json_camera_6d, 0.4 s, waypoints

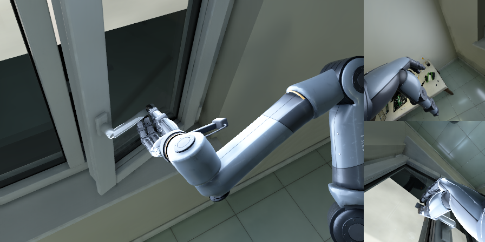R -70 -13 802, -52 -70 50, -6 61 79, 10, tips 17 33 124, 25 59 125, 6 59 125, -14 60 121. L 100 386 328, -13 54 83, 86 -36 36, 96, tips 17 13 122, 29 -106 124, 6 -107 125, -18 -107 121. Camera 2085, 13 -54 -83
{"right": {"position": [-0.070, -0.013, 0.802], "rotation": [0.853, -0.384, 0.353, -0.055, 0.607, 0.793], "gripper": 0.010, "thumb": [0.017, 0.033, 0.124], "index": [0.025, 0.059, 0.125], "middle": [0.006, 0.059, 0.125], "ring": [-0.014, 0.060, 0.121]}, "left": {"position": [0.100, 0.386, 0.328], "rotation": [-0.495, -0.761, 0.420, 0.860, -0.358, 0.364], "gripper": 0.096, "thumb": [0.017, 0.013, 0.122], "index": [0.029, -0.106, 0.124], "middle": [0.006, -0.107, 0.125], "ring": [-0.018, -0.107, 0.121]}}

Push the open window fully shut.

{"right": {"position": [-0.096, -0.031, 0.815], "rotation": [0.842, -0.375, 0.388, -0.182, 0.480, 0.858], "gripper": 0.000, "thumb": [0.016, 0.037, 0.123], "index": [0.024, 0.060, 0.125], "middle": [0.006, 0.059, 0.125], "ring": [-0.013, 0.060, 0.121]}, "left": {"position": [0.099, 0.385, 0.329], "rotation": [-0.495, -0.760, 0.421, 0.860, -0.358, 0.364], "gripper": 0.096, "thumb": [0.017, 0.013, 0.122], "index": [0.029, -0.106, 0.124], "middle": [0.006, -0.107, 0.125], "ring": [-0.018, -0.107, 0.121]}}
